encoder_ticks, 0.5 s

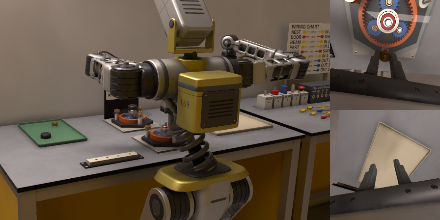R joints 84 90 -69 120 -82 104 -97, 318 -394 1022, 0 0 -100, 79 61 0, 40. L joints 90 -4 -96 114 88 -85 -70, 223 -80 918, -1 1 -100, -15 -99 0, 24. Torso joints 402. Base. Camera -1111 825 1409, 82 -52 -25, -53 -85 4
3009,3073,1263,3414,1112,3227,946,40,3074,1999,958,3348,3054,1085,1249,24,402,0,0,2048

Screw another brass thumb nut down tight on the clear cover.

3009,3072,1263,3414,1112,3227,946,40,3074,2001,958,3349,3051,1086,532,0,402,0,0,2048
